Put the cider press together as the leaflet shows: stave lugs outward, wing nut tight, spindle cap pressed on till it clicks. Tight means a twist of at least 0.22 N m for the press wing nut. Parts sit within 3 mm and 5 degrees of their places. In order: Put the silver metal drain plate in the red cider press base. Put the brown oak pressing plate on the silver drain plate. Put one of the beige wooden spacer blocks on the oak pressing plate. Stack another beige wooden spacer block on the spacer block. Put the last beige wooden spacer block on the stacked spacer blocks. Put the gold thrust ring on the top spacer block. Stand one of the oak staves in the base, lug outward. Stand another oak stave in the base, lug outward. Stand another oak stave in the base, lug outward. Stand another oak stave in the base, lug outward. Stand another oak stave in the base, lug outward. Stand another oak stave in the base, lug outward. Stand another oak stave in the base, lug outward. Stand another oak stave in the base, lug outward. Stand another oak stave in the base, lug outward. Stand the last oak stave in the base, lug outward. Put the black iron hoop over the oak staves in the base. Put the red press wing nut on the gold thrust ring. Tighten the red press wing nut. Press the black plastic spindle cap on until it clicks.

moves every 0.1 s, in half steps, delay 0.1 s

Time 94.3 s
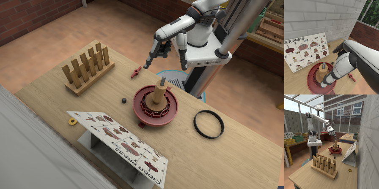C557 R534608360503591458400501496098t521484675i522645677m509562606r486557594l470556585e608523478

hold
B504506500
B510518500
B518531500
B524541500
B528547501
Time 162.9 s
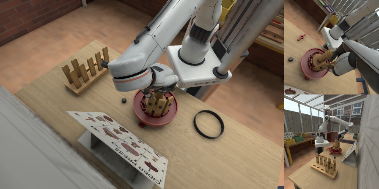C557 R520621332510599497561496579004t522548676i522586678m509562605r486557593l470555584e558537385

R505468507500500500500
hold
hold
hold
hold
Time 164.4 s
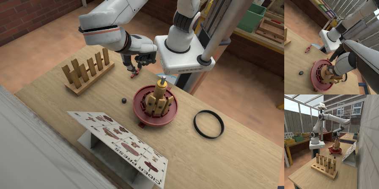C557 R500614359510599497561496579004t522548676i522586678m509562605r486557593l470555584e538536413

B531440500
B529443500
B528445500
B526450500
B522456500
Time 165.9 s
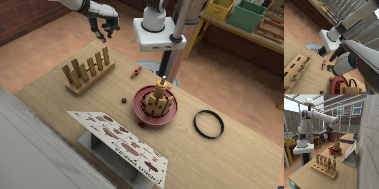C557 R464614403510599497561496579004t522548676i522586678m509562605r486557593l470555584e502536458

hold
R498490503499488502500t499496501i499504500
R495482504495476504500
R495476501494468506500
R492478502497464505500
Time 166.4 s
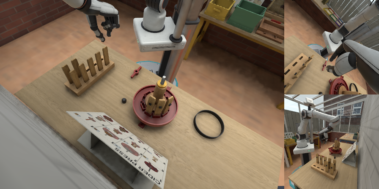C557 R463611403509599496551499586009t521544677i522589678m509562606r486557593l470555584e504535458

R490484501497462505500
R490488501497462505500
R490488501498462503500
R490492501499464502500
R488494500498462503500
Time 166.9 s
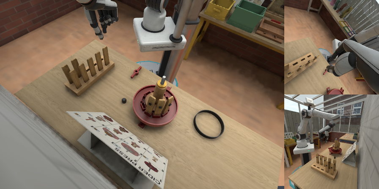C557 R461608403507600496518503598010t521544677i522589678m509562606r486557593l470555584e508533460

R488494500496462502500
R488494500497462501500
R488496500499462502500
R488496500498462503500
R490496501498462503500
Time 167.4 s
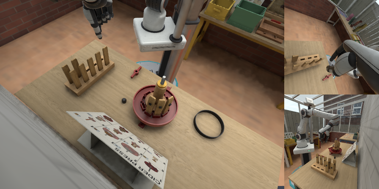C557 R458607403508600497478505597010t521544677i522589678m509562606r486557593l470555584e513530464

R488498500499462502500
R489500498499462502500
R488500497499462502500
R488498500498464503500
R488500500496464502500
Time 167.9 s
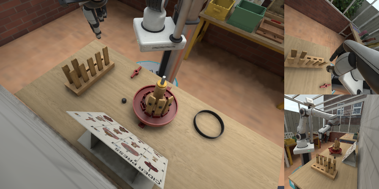C557 R455607402508600499448505585010t521544677i522589678m509562606r486557593l470555584e516528467

R488500500497462501500
R488500500499462502500
R488500500499462502500
R489502498496462502500
R488502500496462502500
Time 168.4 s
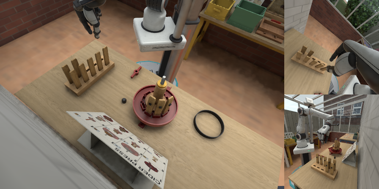C557 R452608402508600501421506561010t521544677i522589678m509562606r486557593l470555584e520525475

R488502500499462502500
R488500500499464502500
R488502500497464501500
R487502502496462502500
R487502502496462502500
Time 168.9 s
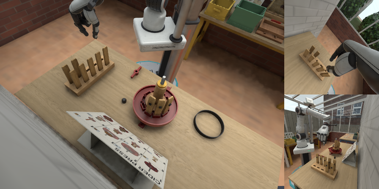C557 R449609402507600503404506529010t521544677i522589678m509562606r486557593l470555584e524524482

R488502500497464501500
R488504500497464501500
R486504501497462501500
R487502502497462501500
R487502502496462502500
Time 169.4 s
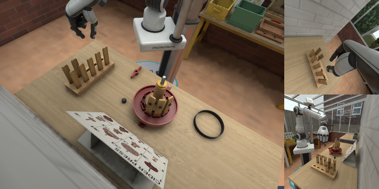C557 R445610402506600505400506493010t521544677i522589678m509562606r486557593l470555584e527523489

R487504502496464502500
R487504502497464501500
R486504501497462501500
R486504501497462501500
R487506502497462501500
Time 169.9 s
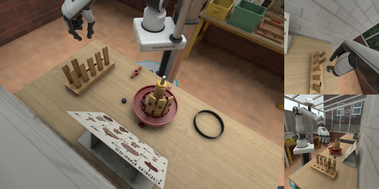C557 R441612402503600506410505457010t521544677i522589678m509562606r486557593l470555584e529522493

R488504500496464500500
R487504499497464498500
R486506501498462499500
R486506501497462501500
R486506501496464500500
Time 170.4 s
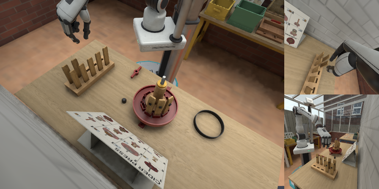C557 R437614401501600506431505428010t521544677i522589678m509562606r486557593l470555584e528522493

R486506501497464498500
R487508502497462498500
R488506500497462498500
R488508500497462498500
R487508499498462499500
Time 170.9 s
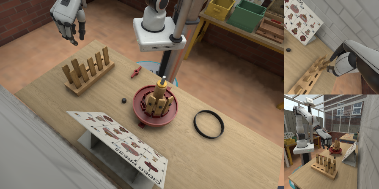C557 R433616401499600505460504408010t521544677i522589678m509562606r486557593l470555584e522523489

R487510499499462497500
R487508499498462496500
R486510501498462496500
R487510502498464499500
R488512500498464499500
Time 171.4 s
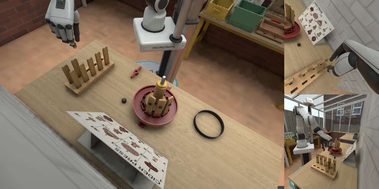C557 R428619400499600504496504400010t521544677i522589678m509562606r486557593l470555584e511525483

R488512500499462497500
R487514499499462497500
R487514499499462497500
R488514500501462498500
R488516500501464498500
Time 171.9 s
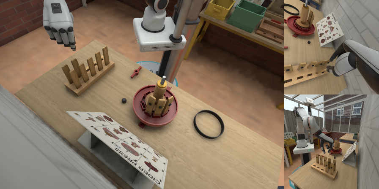C557 R424623399498600502532503405010t521544677i522589678m509562606r486557593l470555584e498531477

R488516500499466497500
R495510501499478497500
R499502502
hold
hold
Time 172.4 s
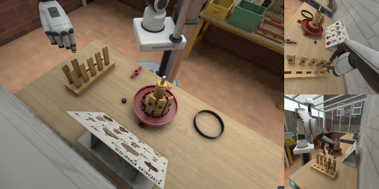C557 R422626399499600502551502414010t521544677i522589678m509562606r486557593l470555584e489536472

R496510502500484500500
R489520503500468500500
R486528501501464498500
R487530499501464498500
R489538498501464498500
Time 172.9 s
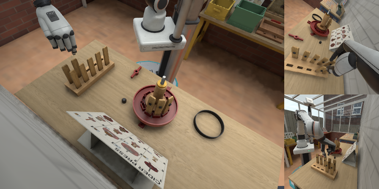C557 R419631398499600502571502429010t521544677i522589678m509562606r486557593l470555584e480544467

R491544499501468498500
R495542501502480501500
R499534502502492501500
R502518504
R501504503
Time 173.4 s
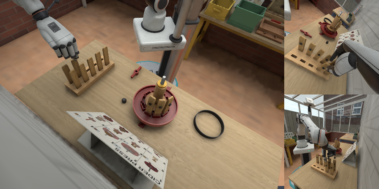C557 R417641397499600502581502442010t521544677i522589678m509562606r486557593l470555584e474551462

hold
hold
R501512503
R502524504
R503528502
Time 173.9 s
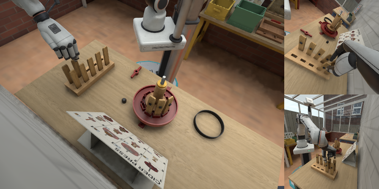C557 R417643397499600502581502442010t521544677i522589678m509562606r486557593l470555584e474552462

R502524501t500505500i500497500
R502518501t500507500i500495500
R502512504t500507500i500495500
Rt500506500i501494500
Rt500506500i501494500
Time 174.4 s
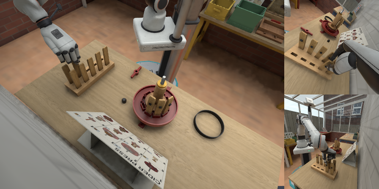C557 R417649397499600502581502442000t521552677i522583678m509562605r486557593l470555584e473553461

Rt500502499i500499499
Rt501507497i501494497m500500499r500500499
Rt502512496i502489496m500499495r500500496l500500497
Rt502516495i503485495l501501496
Rm500500495r500500496
